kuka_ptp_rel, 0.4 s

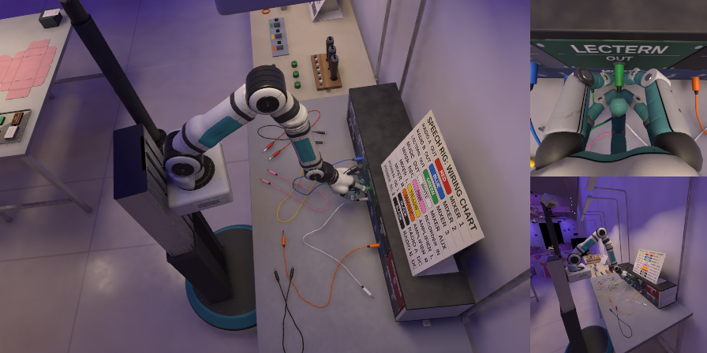R joints 9 47 122 0 -31 144, 619 -90 977, 65 -11 -75, -69 -49 -53, 21, tips 0 -25 147, 24 -8 147, 4 9 143, 12 -17 93, -9 0 143. Torso joints 876. Base. Camera 264 -729 2225, 2 54 -84, 96 -23 -13

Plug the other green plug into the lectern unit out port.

PTP_REL {A1 -0.02, A2 0.38, A3 -1.22, A4 0.04, A5 0.85, A6 -0.02}
GRIP(6.4)
SET_middle({middle_x 0.9, middle_y -0.4, middle_z 0.3})
